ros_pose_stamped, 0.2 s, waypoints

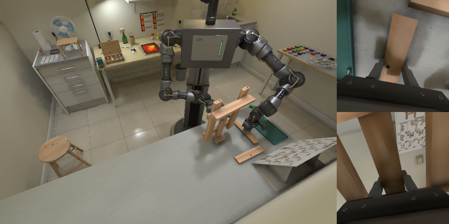R 481 116 251, 83 56 1, -56 83 0, 48. L 410 341 17, 0 0 -100, 45 -89 0, 48. Base. Camera 1135 -186 975, -69 -6 -73, -7 100 -2
right_pose: {position: {x: 0.4807, y: 0.1157, z: 0.2514}, orientation: {x: -0.206, y: 0.672, z: 0.208, w: 0.680}}
right_gripper: {position: 0.0477}
left_pose: {position: {x: 0.4098, y: 0.3413, z: 0.0173}, orientation: {x: 0.973, y: 0.231, z: 0.001, w: 0.001}}
left_gripper: {position: 0.0477}
base: {forward: 0.0000, left: 0.0000, turn_left: 0.000}

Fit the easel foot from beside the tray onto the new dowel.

right_pose: {position: {x: 0.4803, y: 0.1154, z: 0.2463}, orientation: {x: -0.207, y: 0.675, z: 0.206, w: 0.677}}
right_gripper: {position: 0.0378}
left_pose: {position: {x: 0.4099, y: 0.3415, z: 0.0181}, orientation: {x: 0.973, y: 0.231, z: 0.001, w: 0.001}}
left_gripper: {position: 0.0377}
base: {forward: 0.0001, left: 0.0000, turn_left: -0.001}
